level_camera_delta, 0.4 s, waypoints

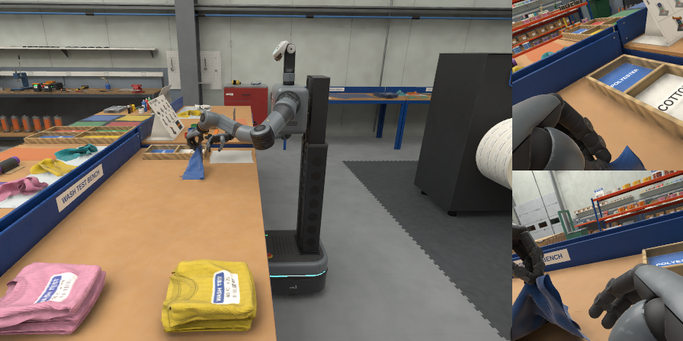R -241 522 1782, -16 55 -82, -98 -17 7, 42, tips 17 17 124, 26 76 125, 6 76 125, -15 76 121. L -316 470 1654, 5 94 34, 96 6 -29, 0, tips 17 -45 120, 24 -56 124, 6 -56 124, -13 -51 121. Base. Camera 606, 0 35 94, 100 -1 0

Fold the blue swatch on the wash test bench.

R500500500500500500499t500500500i500501500m500500500r500500500 L496489499502501499500t505478489i498518492m500508496r500500500 B500500500
